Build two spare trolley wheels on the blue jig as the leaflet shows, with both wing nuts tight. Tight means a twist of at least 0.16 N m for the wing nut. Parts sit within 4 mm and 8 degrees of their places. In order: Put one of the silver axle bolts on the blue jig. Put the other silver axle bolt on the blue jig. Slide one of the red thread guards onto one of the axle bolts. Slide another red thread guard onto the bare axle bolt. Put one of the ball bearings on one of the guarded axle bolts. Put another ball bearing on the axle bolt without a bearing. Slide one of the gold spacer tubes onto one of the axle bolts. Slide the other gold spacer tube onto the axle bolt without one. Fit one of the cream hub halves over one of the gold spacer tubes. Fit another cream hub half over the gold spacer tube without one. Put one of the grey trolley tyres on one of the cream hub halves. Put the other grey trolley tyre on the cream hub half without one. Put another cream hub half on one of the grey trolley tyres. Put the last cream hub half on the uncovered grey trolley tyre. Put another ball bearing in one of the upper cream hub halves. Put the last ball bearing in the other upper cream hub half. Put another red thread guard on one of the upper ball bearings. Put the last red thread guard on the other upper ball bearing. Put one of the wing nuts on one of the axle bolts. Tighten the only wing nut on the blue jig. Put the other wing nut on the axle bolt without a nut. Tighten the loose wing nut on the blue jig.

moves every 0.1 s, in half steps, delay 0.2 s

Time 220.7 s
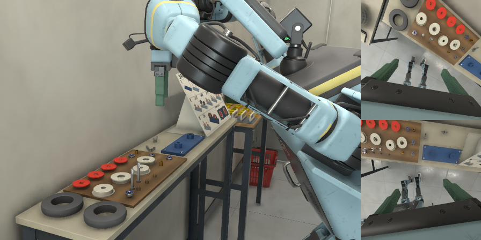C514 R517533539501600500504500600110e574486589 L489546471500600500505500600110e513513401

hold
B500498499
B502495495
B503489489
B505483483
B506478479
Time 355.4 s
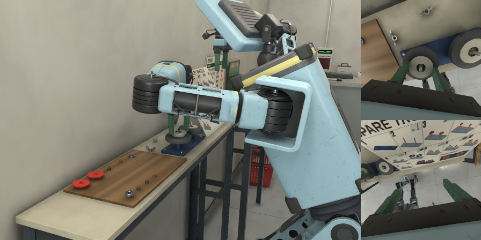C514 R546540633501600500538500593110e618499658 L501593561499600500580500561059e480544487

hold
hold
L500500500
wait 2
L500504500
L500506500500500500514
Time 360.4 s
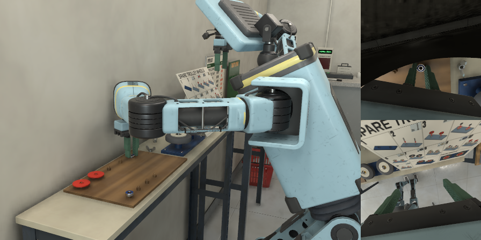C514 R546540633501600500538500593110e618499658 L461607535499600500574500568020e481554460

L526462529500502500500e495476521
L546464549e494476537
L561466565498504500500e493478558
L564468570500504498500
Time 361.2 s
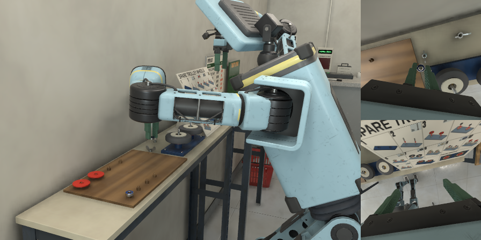C514 R546540633501600500538499593110e618498658 L479595554500600500576500565020e479547475

L568482573500504500500
L569482575e517480580
L569484573502504498500
L569484573
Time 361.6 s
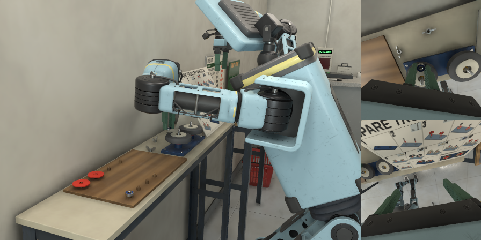C514 R546540633501600500538499593110e618498658 L493591570500600499578501563020e481544492

L568484573500502500500
L561484565500502500500
L548488550500504500500
L530494531
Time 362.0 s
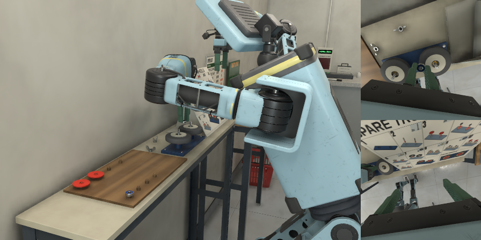C514 R546540633501600500538499593110e618499658 L508587585500600499579500562020e486541510

L513498515
hold
hold
L500500500
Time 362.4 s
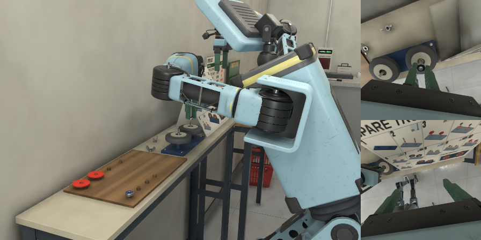C514 R546540633501600500538500593110e618499658 L514586591500600500580500561020e491540518

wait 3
L500506500
L500512500
L500516500
L500516498
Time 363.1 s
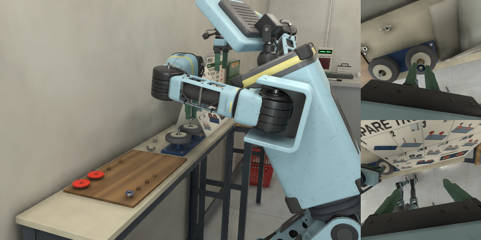C514 R546540633501600500538500593110e618499658 L514587591500600500580500560020e491540518

L500510498
hold
L500500500502500500500
hold
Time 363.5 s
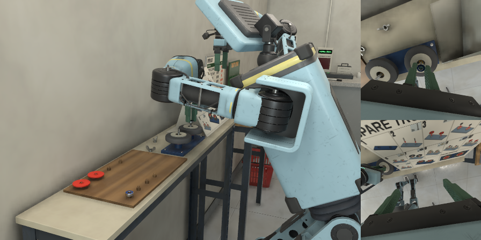C514 R546540633501600500538500593110e618499658 L514589591500600500580500560020e490542518

hold
hold
L500508502
L500518502
L500522500
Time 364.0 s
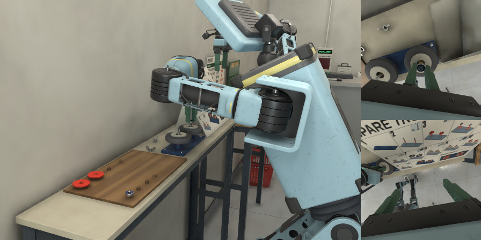C514 R546540633501600500538500593110e618499658 L514589591500600500580500561020e490542518

L500518500500500500515
L500510500500500500512
hold
hold
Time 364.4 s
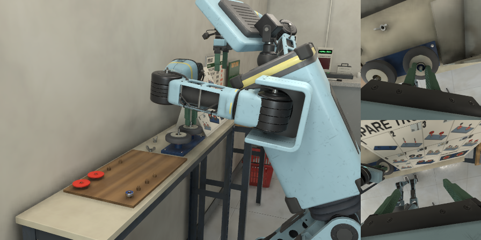C514 R546540633501600500538500593110e618499658 L514593591500600500580500561035e490544518

hold
hold
L500484500
L499464496
L494442480500498500500
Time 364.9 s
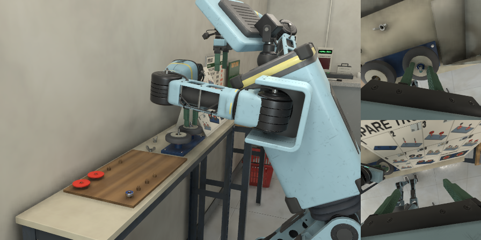C514 R546540634501600500538500593110e618499658 L514592591500600500580500560032e490543518

L487436458500494500500
L475460429500490500500
L468494407500488500500
L466510396498486500500e465506400
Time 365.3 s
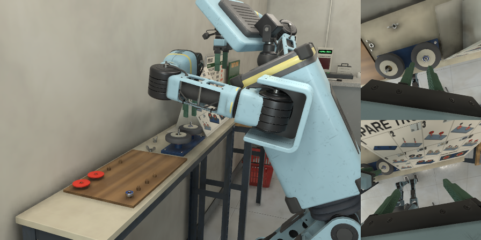C514 R546540634501600500538500593110e618499658 L512582585499600501578500563032e488539514

L466512396498486500500e473504395
L464512395500486500500e480506391
L465514394500486500500
L465516394498486500500
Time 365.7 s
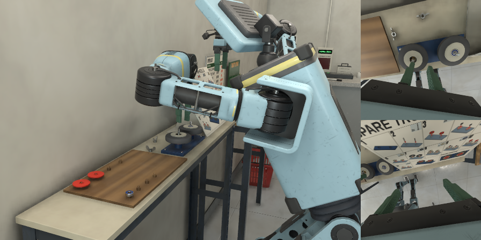C514 R546540633501600500538500593110e618499658 L504583563499600501571500570032e481539493

L465516394498486500500
L467514394498486500500
L466514396498486500500
L464514395500486500500e530514386
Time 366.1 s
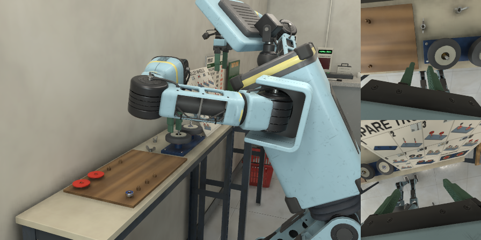C514 R546540634501600500538500593110e618499658 L497587541499600501563500577032e480542468

L464514395500486500500e539510392
L465514394498486500500e547512394
L467514394498486500500e554514399
L466514396500486500500e561516405
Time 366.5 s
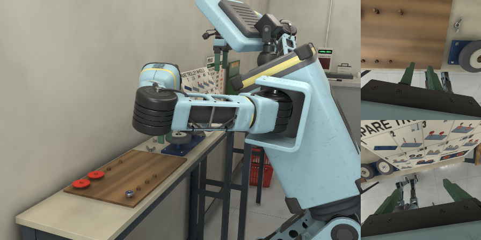C514 R546540633501600500538500593110e618499658 L489589518499600501555500584032e486546444

L466516396500486500500e565516414
L465514394498486500500e567510423
L464514395498486500500e569508430
L466514396500486500500
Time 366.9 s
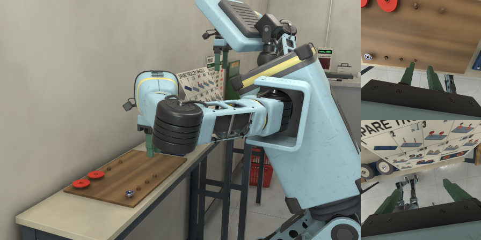C514 R546540633501600500538500593110e618499658 L481593492500600501545500589032e503550419

L467514394500486500500
L466514396498486502500
L467514402498488502500
L476510425500490500500
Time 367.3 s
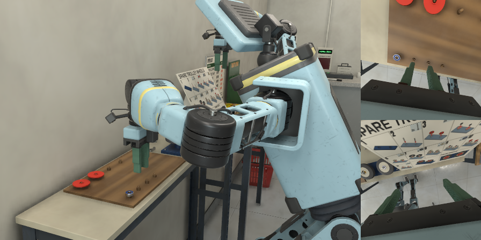C514 R546540633501600500538500593110e618499658 L473596470500600501535499594032e517551407

L484506451500494500500
L491502477
L497502493
L500500500
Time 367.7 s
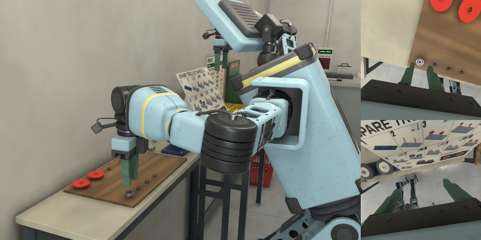C514 R546540633501600500538500593110e618499658 L469598459500600501531499595032e524551403

hold
hold
L500500500500498500500
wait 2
L500508500
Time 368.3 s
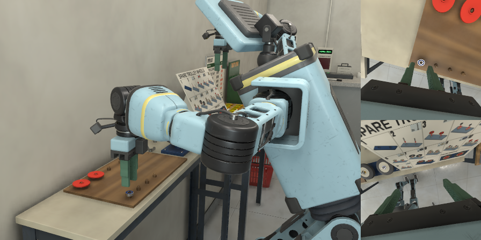C514 R546540633501600500538500593110e618499658 L469598458500600500530500595032e524551403

L500516502
L500526502
L500532502
L500528500
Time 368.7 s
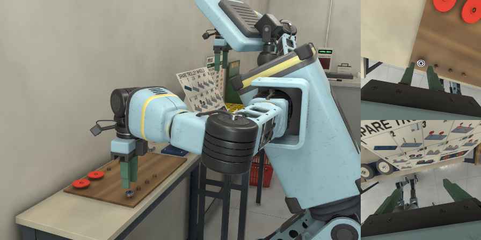C514 R546540633501600500538500593110e618499658 L469599459500600500530500595032e524552403

L500520500
L500510500
hold
hold
